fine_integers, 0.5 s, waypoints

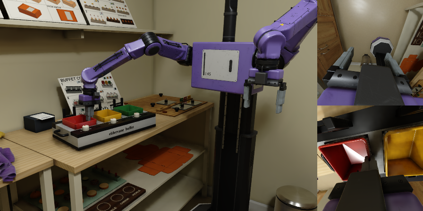R 586 -454 96, 7 0 -100, -100 2 -7, 5. L 441 340 270, 0 0 -100, 0 -100 0, 94. Base. Camera 1288 642 472, -72 -65 -24, -67 74 1
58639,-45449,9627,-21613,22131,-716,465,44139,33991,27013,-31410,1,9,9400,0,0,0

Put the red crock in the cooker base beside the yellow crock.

58625,-45445,9607,-21615,22113,-748,1665,44070,34020,27027,-31410,-1,3,9400,0,0,-3
